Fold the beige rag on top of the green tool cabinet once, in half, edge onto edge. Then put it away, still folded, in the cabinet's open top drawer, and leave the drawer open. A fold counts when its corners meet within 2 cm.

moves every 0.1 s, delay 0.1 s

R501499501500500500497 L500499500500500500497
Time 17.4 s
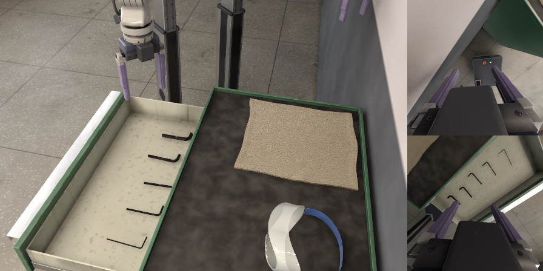C542 R466638444500600500414500449080e470576469 L622638548500600500414500449080e610576570

R507499504500498500500 L499499494500498500500
R517499510500495500491 L496499485500495500491
R530499517500492500500 L493499473500492500500
R541499523500489500485 L490499463500489500485
R548499527500487500500 L488499457500487500500
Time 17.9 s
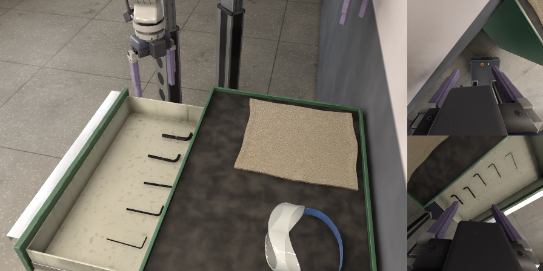C542 R475638448500600500418500442080e475576472 L620638540500600500418500442080e609576564

R550499528500486500479 L487499456500486500480
R549499528500486500500 L488499456499486500500
R549499528500486500480 L488499456499486500492
R549499528500486499500 L488499456499486501500
R550499528500486499492 L487499456500487501494
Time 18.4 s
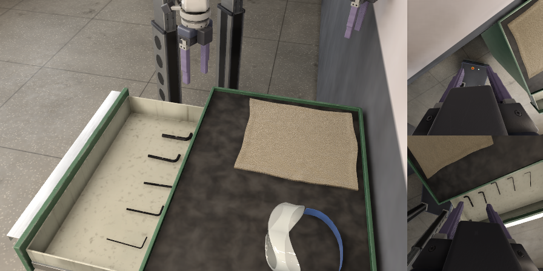C542 R499638462499600500435499424053e496576486 L614638518501600500435501424054e605576543

R550499528500486499500 L487499455500487500500
R550499528500486500494 L487499455500486500494
R549499528500487500500 L487499456499486500500
R549499528501487500495 L487499456499486500495
R548499528501486499500 L487499456499487500500
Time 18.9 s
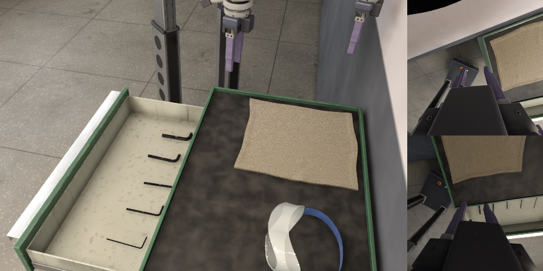C542 R524638476499600499455499411037e516576499 L607638495500600500455500411038e601576521

R548499528500486499496 L488499456500487500497
R543499525500488499500 L489499461500488500500
R536499521500490500500 L491499469499490500500
R522499513500494500500 L494499481499494501500
R510499506 L497499492
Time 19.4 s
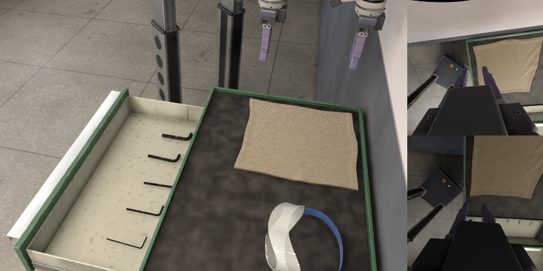C542 R545638488499600500474500403032e534576510 L602638476500600500474500404034e596576501

L500499499500499500500
L500499501
R500499501
R500499501
hold
R500499501
L501499502
hold
